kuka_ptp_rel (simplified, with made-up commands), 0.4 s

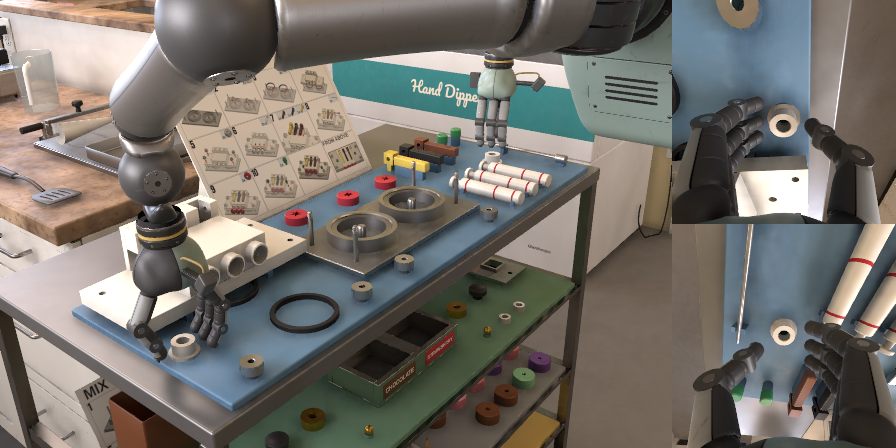R joints 103 58 -126 93 -65 8 14, 516 -412 73, -1 3 -100, -34 94 3, 47, tips 0 -33 145, 23 32 146, 0 32 146, -23 32 146. L joints 98 67 -124 93 -63 3 16, 474 462 35, -1 -3 -100, 17 98 -3, 47, tips 0 34 145, 23 -31 147, 0 -31 147, -23 -32 147. Torso joints 854. Base. Camera -231 934 566, 61 -68 -42, -75 -66 -4

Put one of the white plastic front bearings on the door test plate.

R: GRIP(46.9)
L: GRIP(29.1)
L: SET_thumb({thumb_x 0.0, thumb_y -7.2, thumb_z 0.1})
L: SET_index({index_x 0.0, index_y 8.9, index_z -0.1})
L: SET_middle({middle_x 0.0, middle_y 8.9, middle_z -0.1})
L: SET_ring({ring_x 0.0, ring_y 8.2, ring_z 0.1})
